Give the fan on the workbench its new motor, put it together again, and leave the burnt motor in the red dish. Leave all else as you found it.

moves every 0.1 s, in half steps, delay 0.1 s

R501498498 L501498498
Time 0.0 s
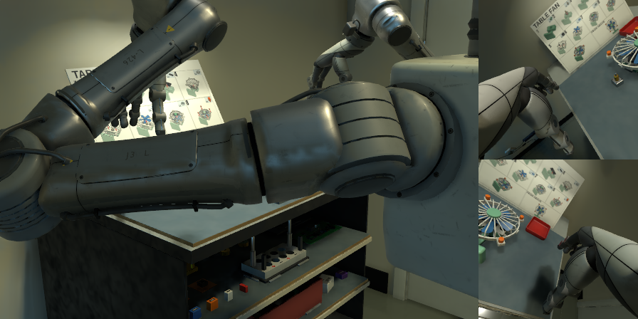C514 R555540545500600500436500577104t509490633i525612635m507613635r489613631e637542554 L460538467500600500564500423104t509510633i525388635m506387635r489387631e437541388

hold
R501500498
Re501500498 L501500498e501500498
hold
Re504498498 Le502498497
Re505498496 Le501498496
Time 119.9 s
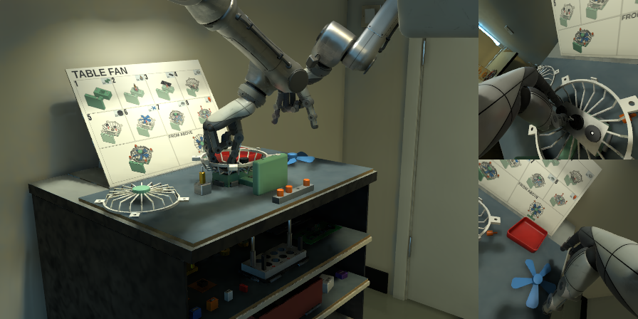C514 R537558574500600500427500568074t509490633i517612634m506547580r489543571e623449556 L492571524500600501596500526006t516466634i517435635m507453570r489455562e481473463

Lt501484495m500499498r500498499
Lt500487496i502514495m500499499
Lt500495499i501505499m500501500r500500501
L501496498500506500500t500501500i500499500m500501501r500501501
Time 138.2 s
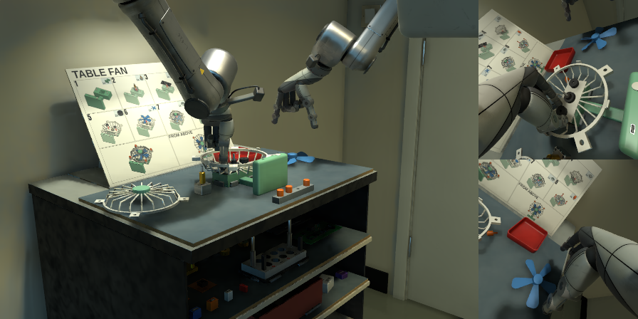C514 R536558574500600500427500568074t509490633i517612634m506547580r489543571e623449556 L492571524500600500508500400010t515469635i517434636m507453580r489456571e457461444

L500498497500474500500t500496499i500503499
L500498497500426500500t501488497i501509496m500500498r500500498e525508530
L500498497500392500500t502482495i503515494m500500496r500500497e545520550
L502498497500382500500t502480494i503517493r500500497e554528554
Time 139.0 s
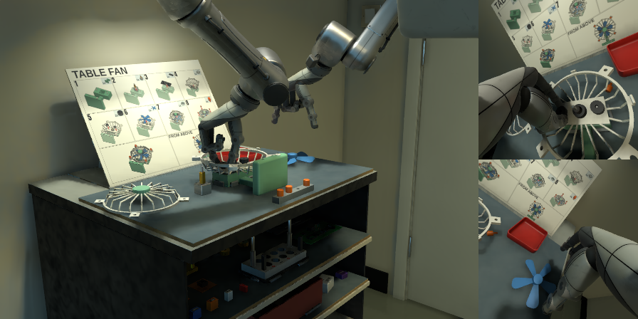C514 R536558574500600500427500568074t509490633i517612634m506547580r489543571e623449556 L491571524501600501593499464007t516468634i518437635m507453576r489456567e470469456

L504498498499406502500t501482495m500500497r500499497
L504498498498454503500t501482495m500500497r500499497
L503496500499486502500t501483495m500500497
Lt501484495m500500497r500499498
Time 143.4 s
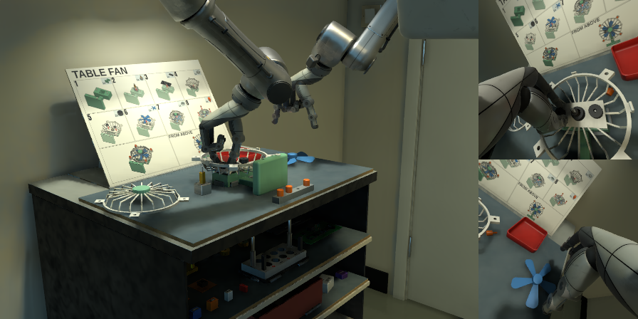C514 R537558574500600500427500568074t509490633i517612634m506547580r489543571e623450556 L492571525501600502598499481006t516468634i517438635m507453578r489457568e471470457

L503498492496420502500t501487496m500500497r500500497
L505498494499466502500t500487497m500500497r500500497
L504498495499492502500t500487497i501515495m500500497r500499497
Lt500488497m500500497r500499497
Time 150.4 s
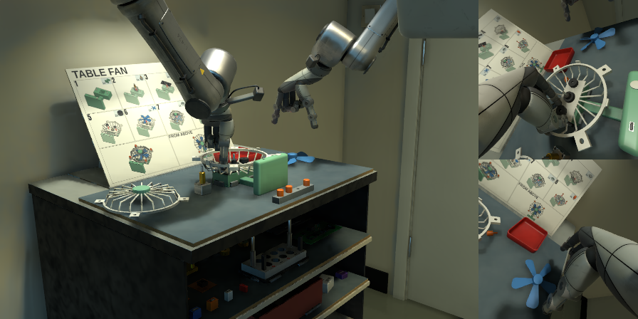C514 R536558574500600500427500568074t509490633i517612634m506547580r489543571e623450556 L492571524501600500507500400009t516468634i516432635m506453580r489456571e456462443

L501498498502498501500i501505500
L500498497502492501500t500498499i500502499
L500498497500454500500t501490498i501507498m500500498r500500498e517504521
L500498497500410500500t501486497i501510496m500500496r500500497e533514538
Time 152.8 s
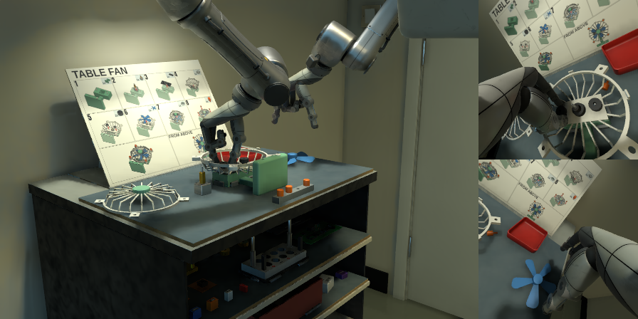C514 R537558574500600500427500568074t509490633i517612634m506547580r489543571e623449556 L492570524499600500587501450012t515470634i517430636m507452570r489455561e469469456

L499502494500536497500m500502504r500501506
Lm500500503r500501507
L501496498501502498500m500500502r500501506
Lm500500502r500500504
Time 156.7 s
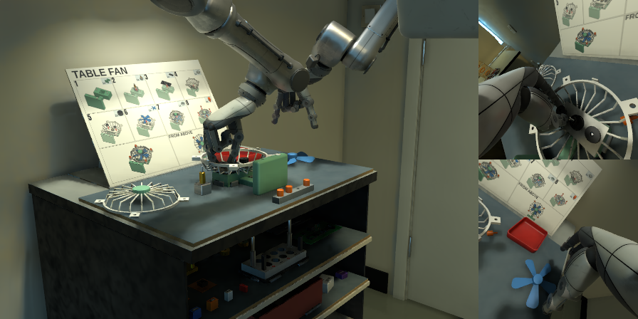C514 R536558574500600500427500568074t509490633i517612634m506547580r489543571e623449556 L492570524500600500596500527008t516467634i517434636m507452568r488453560e480477462

L501500498500578500500t500501500e462470481
L500498497500610500500t500501500i500500499
L500494497500620500500t500502500i500500499e438450462
L501494496501620498500t500503500i500497500
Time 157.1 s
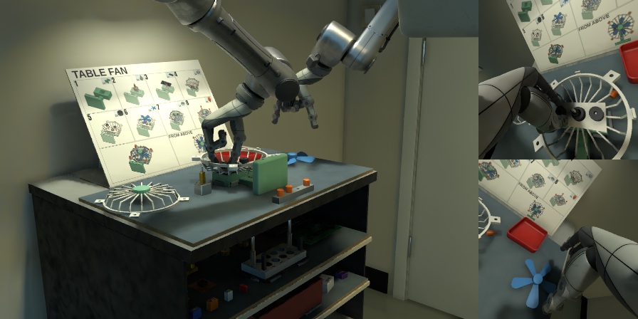C514 R537558574500600500427500568074t509490633i517612634m506547580r489543571e623449556 L492570524499600500595501469010t515469634i517433635m507452568r488453560e473472458

L500494497501620498500e438458447
L501498496501620498500t500501500i500497500m500501505r500502505
L500502497501620496500m500501506r500501505e452480448
L498504493501590496500m499500507r500501506
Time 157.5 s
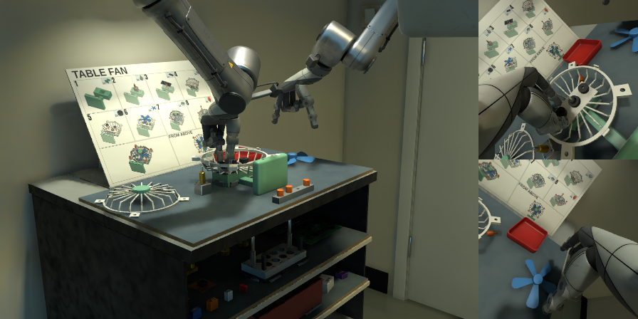C514 R537558574500600500427500568074t509490633i517612634m506547580r489543571e623449556 L493570524498600500536500407014t515471634i517429635m507452570r488454563e461463448

L498500493500542497500m499500505r501501505
Lm499499504r501501505
L501498498501502498500m500500502r500502504
L500498497501500498500m500500502
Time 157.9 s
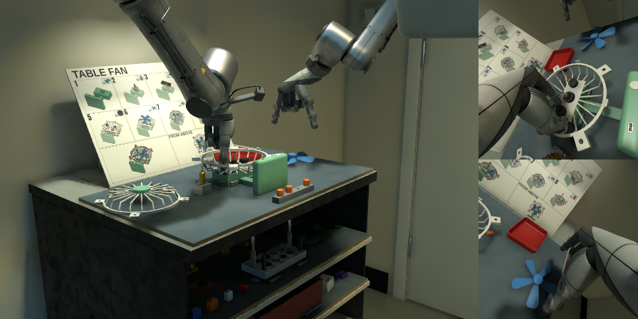C514 R536558574500600500427500568074t509490633i517612634m506547580r489543571e623449556 L492571524499600500507500400014t515471634i517428635m506452577r489455569e457461444

Lm500500502r500501501
Lt500499500i499499500m500500503
L498498499t501496500i500503500
hold
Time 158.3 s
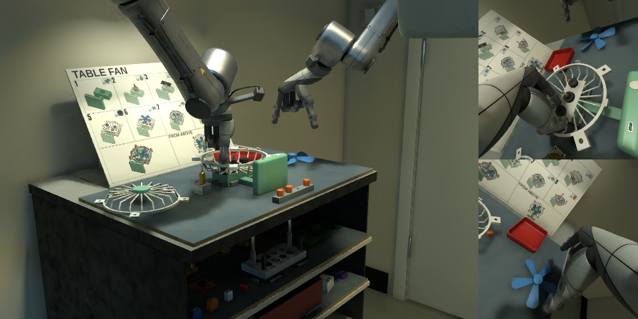C514 R536558574500600500427500568074t509490633i517612634m506547580r489543571e623449556 L492571524500600500507500400014t515470634i516428635m507453579r489457571e456461443

Lt501496500i500504500
L501498498501498498500t500501500i500504500
Li500504500
L498498499500496500500i500504500
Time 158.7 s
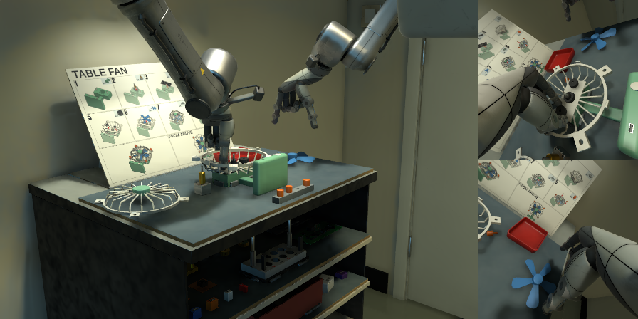C514 R537558574500600500427500568074t509490633i517612634m506547580r489543571e623450556 L492571524501600500508500400010t515469634i517432635m507453580r489457571e456462443

L498498499500460500500t500497499i500502499
L500498497500414500500t501490498i501507498m500500498r500500499e530512536
L502498497500388500500t502484496i502511496m500500496r500500497
L502498497500380503500t501484496i502513496e559532558
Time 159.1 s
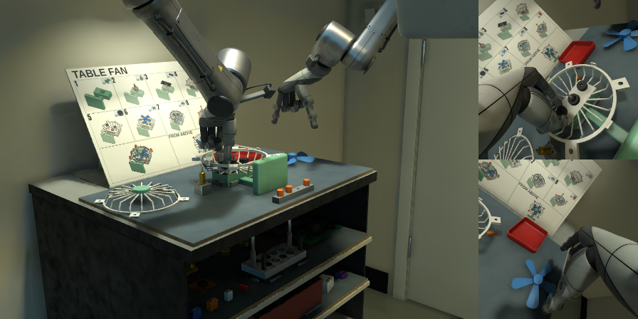C514 R536558574500600500427500568074t509490633i517612634m506547580r489543571e623450556 L492571524502600500538500407008t515468634i517435635m507452580r489457571e459463446

L502498497499378504500t501484496m500500497r500500497
L502498497498380503500t501485496i502513496m500500497r500500497e571546555
L502498497499380502500t501484496m500500497r500500497
L502498497498384503500t501485495m500500497r500500497e577550544
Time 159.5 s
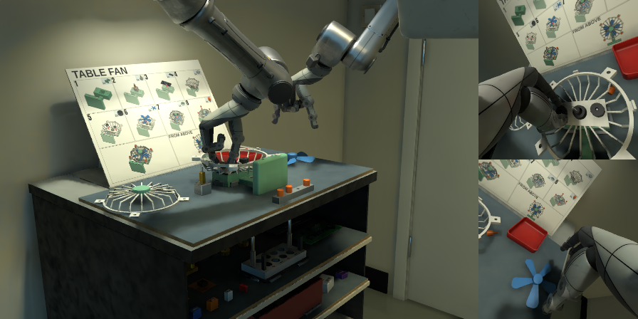C514 R537558574500600500427500568074t509490633i517612634m506547580r489543571e623450556 L492571524501600501595499470007t516467634i517436635m507452575r489457567e470471456

L504500495498420503500t501485495m500500497r500499497
L504498498499466502500t501485495i502513495m500500497r500499497
Lt501486496m500500497
Lt500487496m500500497r500499498
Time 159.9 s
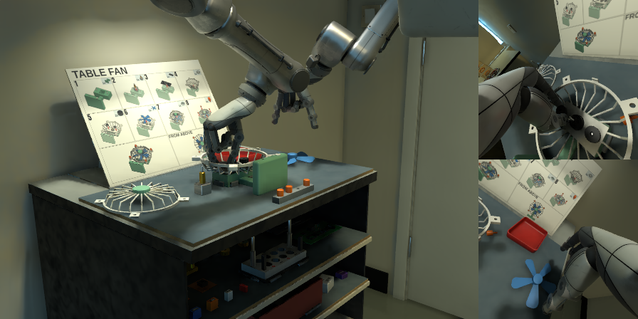C514 R537558574500600500427500568074t509490633i517612634m506547580r489543571e623450556 L492571524500600500596500528006t516466634i517435635m507452571r489456562e480478461

Lt501487496i503515495m500500497
Lt500493498i501508497m500500499
Lt500499500i500501500m500500502r500501501
L500498497500522500500t500501500i499500500m500500502
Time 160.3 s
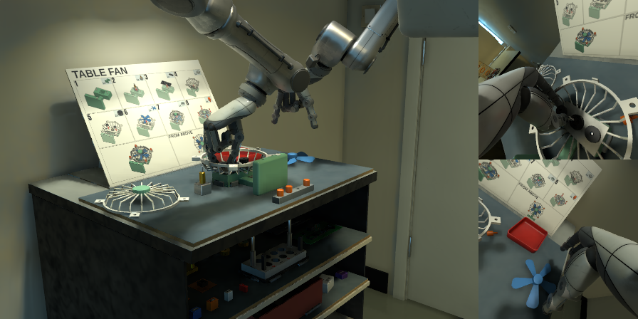C514 R536558574500600500427500568074t509490633i517612634m506547580r489543571e623449556 L492570524500600500596500527007t516466634i517434635m507452568r489455561e480478462

L498498499500566500500i500499500e469474488
L498498499500600500500t500501500
L500494497500612500500t500501500e440454464
L501492496501614498500t500503500i500498500
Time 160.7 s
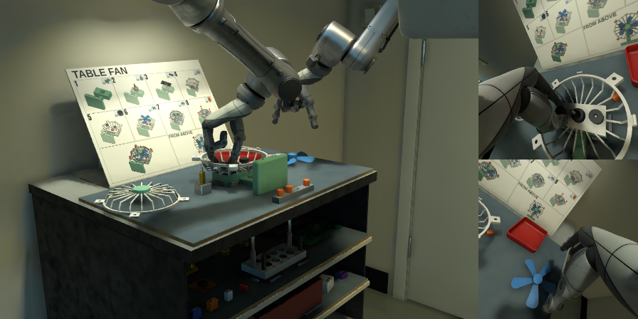C514 R537558574500600500427500568074t509490633i517612634m506547580r489543571e623450556 L492570524499600500597501476010t516468634i517432635m507452570r489456562e474473459

L501494496501614498500e438456450
L499500494500614497500m500500501
L500502497500616497500i500498500m500499503r500500504e451474449
L499504494501594496500m500499504r500501506
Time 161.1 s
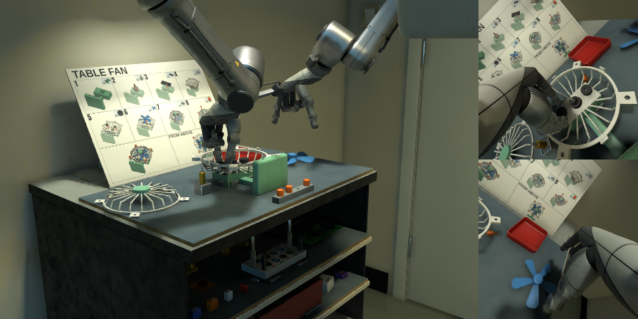C514 R537558574500600500427500568074t509490633i517612634m506547580r489543571e623450556 L492570524499600500547500411013t515470634i517430635m507452571r489456562e462464450

L498502493502550497500m500501507r500501506
Li499499500m500502505r500500505
Lm499501504
Lm499500502r500500502
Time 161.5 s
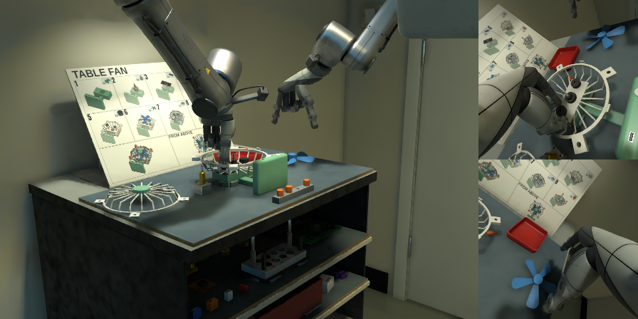C514 R536558574500600500427500568074t509490633i517612634m506547580r489543571e623450556 L492571524500600501515501401014t515470634i516428635m507453578r489457570e457462444

Lt500501500m500500502
Lt500497500i500504500m500500502r500500501
Li500505500
L500498497498498499500t501496500i501505500
Lt501497500i501505500
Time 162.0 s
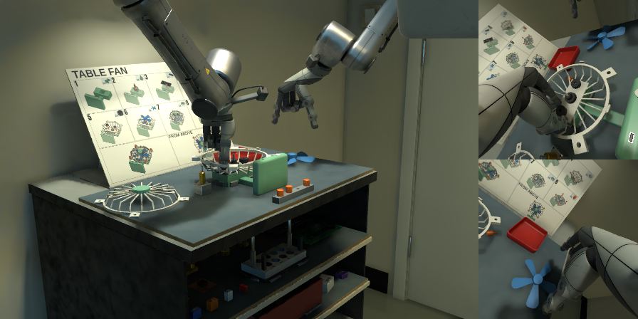C514 R536558574500600500427500568074t509490633i517612634m506547580r489543571e623450556 L492571524500600501516501401011t515469634i516431636m507453580r489457571e457463443

Lt500502500i501505500
L501498498t500501500i500501500
L501498498500470500500t500495499i500505498m500500499r500500499e512504514
L498498499500424500500t501489498i501509497m500500496r500500497e528514532
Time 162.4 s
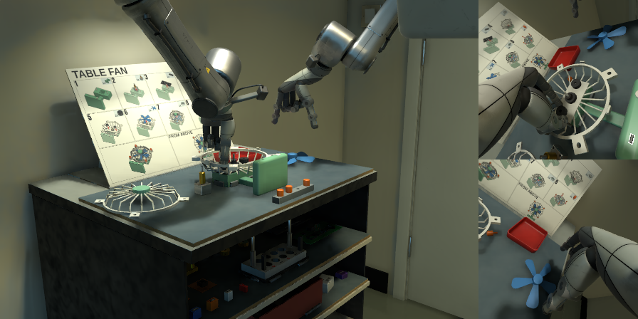C514 R537558574500600500427500568074t509490633i517612634m506547580r489543571e623450556 L492570524501600500516500401010t515469634i517434636m507453580r489457571e457462444

L500498497502396501500t501487497i502512496e545524547
L502498497500388503500t501487496m500500496r500500497
L501498498499386502500t501487496i502512496m500500497r500500497e564540557
L502498497499384502500t501487496m500500497r500500497
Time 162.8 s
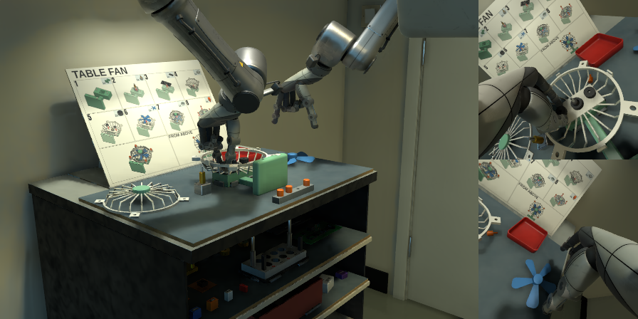C514 R537558574500600500427500568074t509490633i517612634m506547580r489543571e623449556 L492570524501600501574500432007t516468634i517436635m507453576r489457568e464466451

L502498497498384503500t501487497m500500497r500500497e572548548
L502498497498386503500t501487497m500500497r500499497
L504494498498416503500t501487497m500500497r500499497
L502490497499460502500t501487496m500500497r500499497
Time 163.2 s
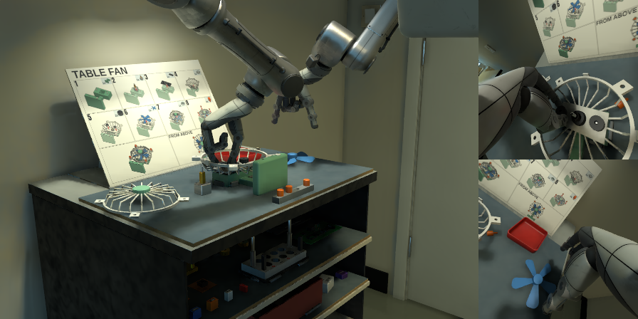C514 R536558574500600500427500568074t509490633i517612634m506547580r489543571e623449556 L492571524501600501599499510007t516467634i517436635m507453573r489456564e477476460

L501488498t501489497m500500497
L500492497t500489497m500499497r500499498
Lt500488497
Lt501488497r500498499
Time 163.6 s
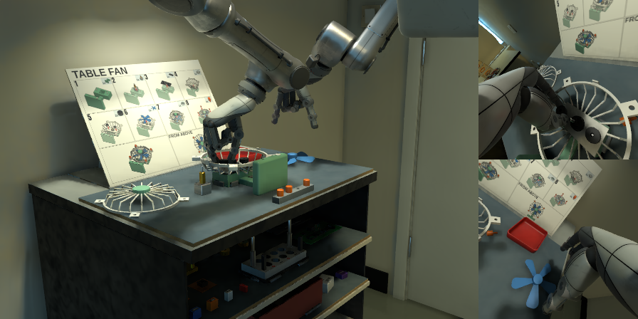C514 R536558574500600500427500568074t509490633i517612634m506547580r489543571e623449556 L492569524500600501596500528007t516467634i517435635m507452569r489455561e480477461

Lt501488497
Lt501488497
Lt500488497
Lt500488497
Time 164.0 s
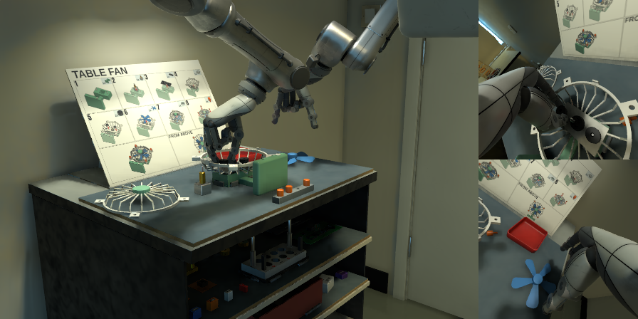C514 R537558574500600500427500568074t509490633i517612634m506547580r489543571e623449556 L492569524500600500596500527007t516467634i517435635m507452568r489453560e480477461

Rt501507501i500493501 L500488497t500488497e504490508
Rt502510501i500489501 L500468497t500488497
R496494492500504500500t502512501i500488501 L499452492500506500500t500488496
R488490483500512500500t502511500i500489500 L496448482500516500500t500488496
